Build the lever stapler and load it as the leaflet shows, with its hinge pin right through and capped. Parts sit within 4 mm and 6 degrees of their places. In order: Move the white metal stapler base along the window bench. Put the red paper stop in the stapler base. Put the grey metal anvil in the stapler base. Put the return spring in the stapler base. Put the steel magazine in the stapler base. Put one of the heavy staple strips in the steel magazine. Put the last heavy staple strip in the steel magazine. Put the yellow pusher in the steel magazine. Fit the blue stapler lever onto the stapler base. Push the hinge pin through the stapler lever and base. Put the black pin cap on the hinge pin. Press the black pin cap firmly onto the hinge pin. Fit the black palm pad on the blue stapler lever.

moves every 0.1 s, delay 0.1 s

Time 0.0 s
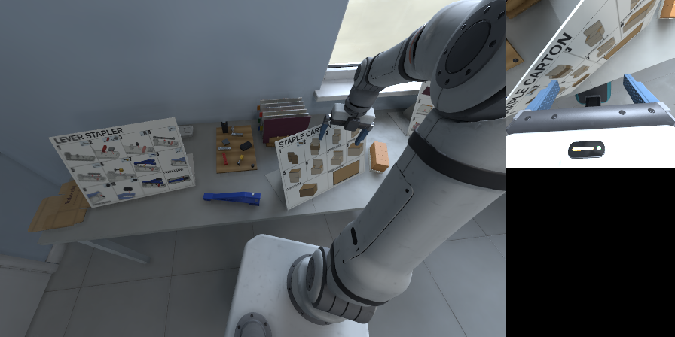C556 R576622363500600500598500479110e554516285 E512555

hold
R494493501500499500500
R484483503500497500500
R477477505500496500500
R475475504500496500500
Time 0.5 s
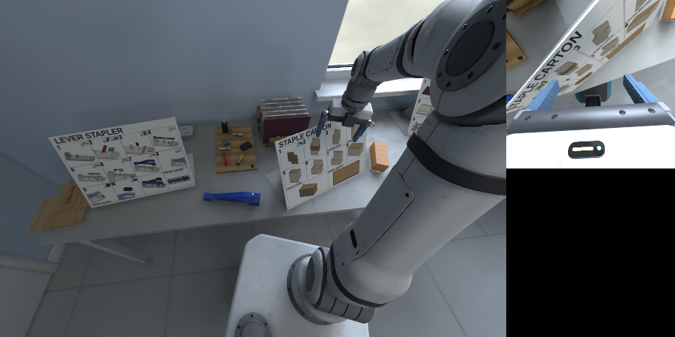C556 R570616364500600500598500482110e552515283 E512555

R475476505500496500500
R473476505500496500500
R467482507500495500500
R459492509500493501500
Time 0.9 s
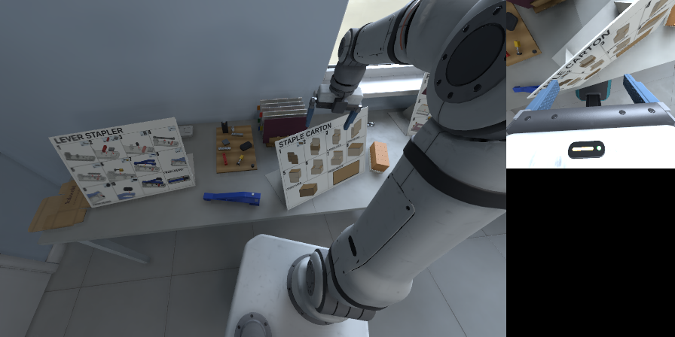C556 R558606366501600500599499488110e548515280 E512555

R452498511500491501500
R449499512500491500500
R449498512500491500500
R449498511500491501500
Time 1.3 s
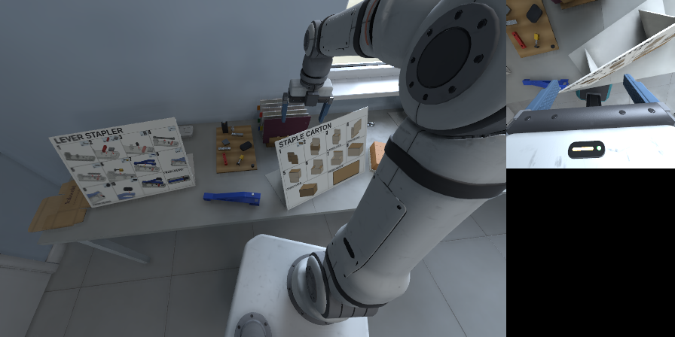C556 R534605372501600500600499503110e544516284 E512555

R450498511500490501500
R450499513500490501500
R451500514500491501500
R452499514500491500500
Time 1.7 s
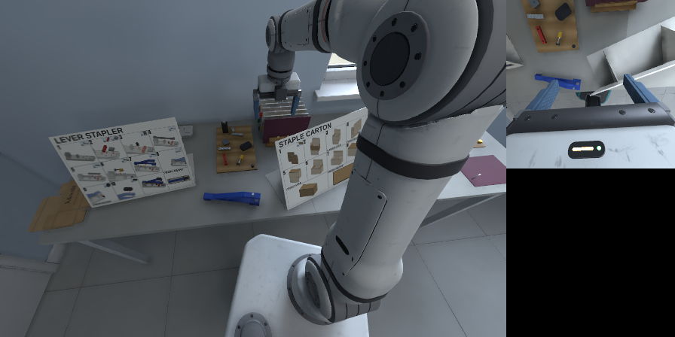C556 R513604378501600500598499518110e537518291 E512555

R454505514500492500500
R457517515500493501500
R461526516500494501500
R462528516500495501500
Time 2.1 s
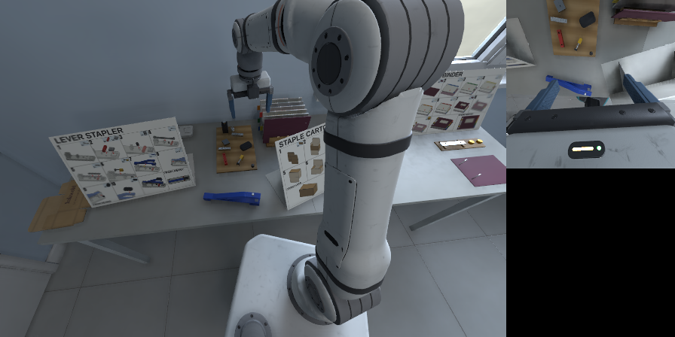C556 R497611383501600499596499527110e529524301 E512555

R461527515501495501500
R461527513501495500500
R471521508500496500500
R486510503
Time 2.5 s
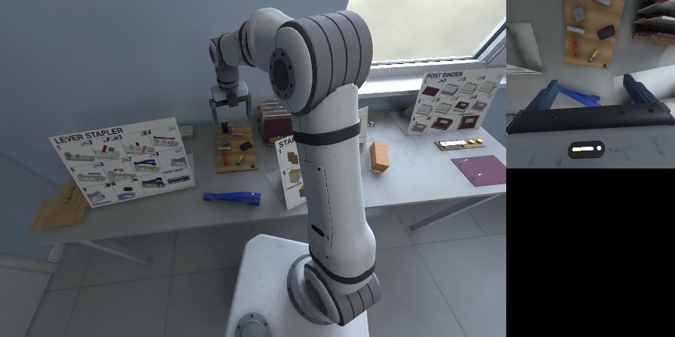C556 R481622389501600499594499533110e520532310 E512555

hold
hold
R498499498501500501500
R484495491503500501500
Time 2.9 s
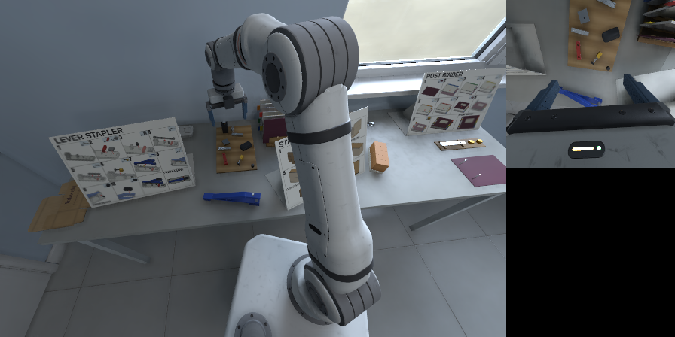C556 R480622389500600500594500534110e519532310 E512555

R469491481505500502500
R460489476507501502500
R460489475507501502500
R462488476506500502500
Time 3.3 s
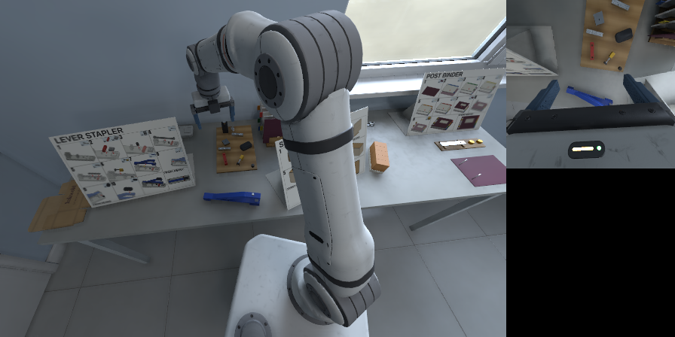C556 R465618380498600509594499533110e515528302 E512555

R462488476506500503500
R461489475507501503500
R460491476506501503500
R457496482506500502500
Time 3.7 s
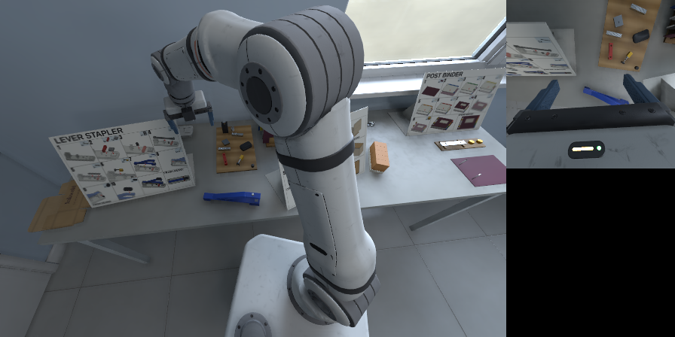C556 R448613370494598519595499532110e511526294 E512555

R455501488506500502500
R454504490505500502500
R455504490505500502500
R455502491506500503500
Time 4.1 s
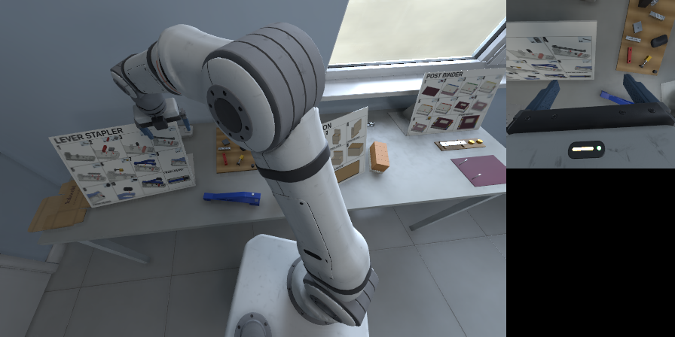C556 R428614365492596527595499531110e502530293 E512555

R454501490506499503500
R453500490505499502500
R452500492505500502500
R454503500504500502500
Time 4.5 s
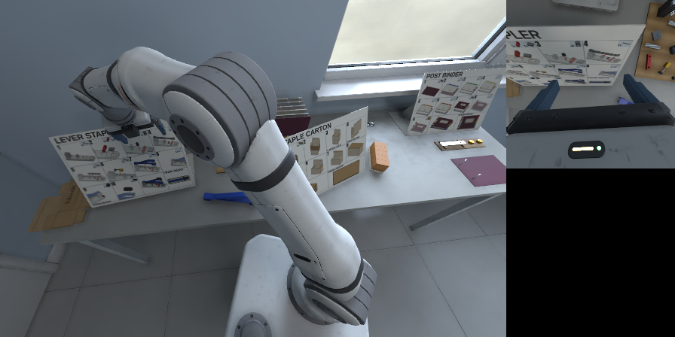C556 R408615361489593534595499532110e491536292 E512555

R455505506
R454507510502500501500
R452508510
R455507509502500501500
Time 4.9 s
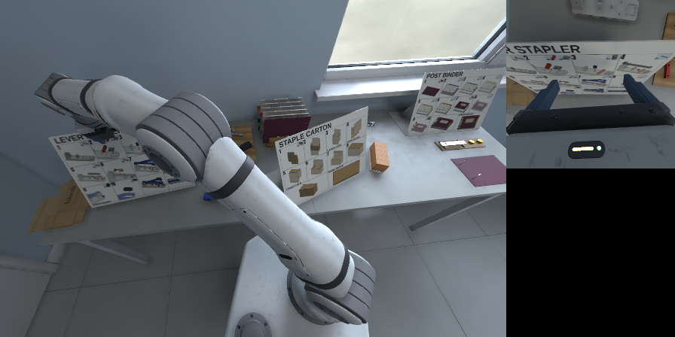C556 R386618365488592537595499532110e475553297 E512555

R460506509
R471505507
R485503503
hold
